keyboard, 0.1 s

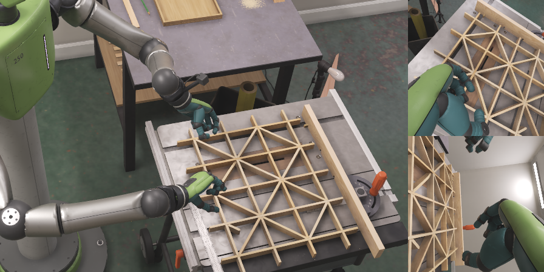R 163 1462 988, 75 66 -3, 30 -30 91, 29, tips 15 17 125, 15 77 126, 7 44 74, -10 40 66, -21 40 59. L 147 1460 1191, 40 64 -65, -49 -45 -75, 19, tips 17 -23 107, 17 -71 107, 6 -43 74, -10 -40 66, -22 -39 59. Camera 1636, 7 77 63, 100 -8 0

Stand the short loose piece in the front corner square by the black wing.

esc
